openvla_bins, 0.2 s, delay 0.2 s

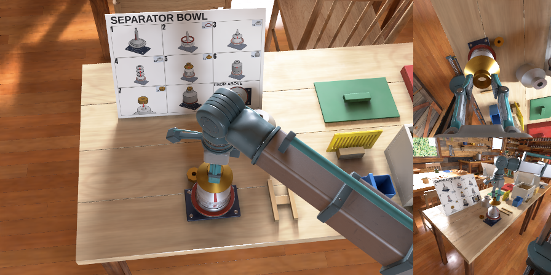R 20 70 1045, -3 51 86, 13 -85 50, 37. Camera 1942, 2 -50 -86

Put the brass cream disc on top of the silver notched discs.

128 133 136 128 128 128 4
